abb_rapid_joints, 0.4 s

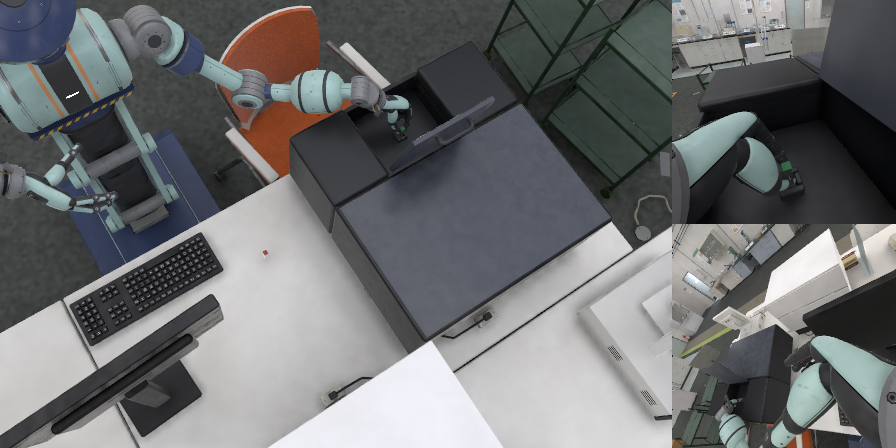R joints 81 34 -27 120 94 -89 117, 408 -38 709, -24 91 -35, 91 7 -42, 96, tips 15 -12 123, 21 106 124, 4 106 125, -13 107 122. L joints 23 31 44 71 -3 -66 51, 476 770 218, 44 0 -90, 3 -100 1, 0, tips 16 -37 124, 16 -59 125, 6 -45 63, -10 -43 56. Torso joints 480. Camera 1085 21 1969, -25 23 -94, 54 84 6
T_ROB_R: MoveAbsJ [81.3,33.8,-26.5,120.5,93.7,-89.3,117.3], vmax, fine, tool0;
T_ROB_R: g_MoveTo 96.0;
T_ROB_R: Set_thumb [14.9,-11.9,123.1];
T_ROB_R: Set_index [21.1,105.6,124.2];
T_ROB_R: Set_middle [3.9,106.3,125.3];
T_ROB_R: Set_ring [-12.6,106.7,121.6];
T_ROB_L: MoveAbsJ [23.3,31.1,44.1,71.0,-3.3,-65.6,50.7], vmax, fine, tool0;
T_ROB_L: g_MoveTo 0.3;
T_ROB_L: Set_thumb [16.2,-36.7,124.4];
T_ROB_L: Set_index [15.9,-59.2,125.2];
T_ROB_L: Set_middle [6.4,-44.9,62.7];
T_ROB_L: Set_ring [-10.1,-43.3,55.6];
Set_torso [479.9];

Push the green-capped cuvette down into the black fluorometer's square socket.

T_ROB_L: MoveAbsJ [23.2,31.0,44.1,70.9,-3.4,-65.6,50.7], vmax, fine, tool0;
T_ROB_L: g_MoveTo 3.0;
T_ROB_L: Set_thumb [16.2,-34.9,124.6];
T_ROB_L: Set_index [15.7,-60.0,125.3];
T_ROB_L: Set_middle [6.3,-44.9,63.4];
